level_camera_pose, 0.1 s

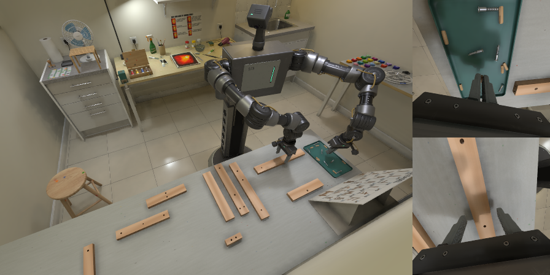R 448 920 704, 0 100 0, -39 0 92, 68. L 749 919 735, -13 98 15, -99 -11 -11, 6. Base. Camera 975, -1 73 69, 100 2 0
R612730426500600500461500592068 L687730434487598515401489489006 B500500500

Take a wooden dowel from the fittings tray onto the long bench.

L677729433481598494402481504000
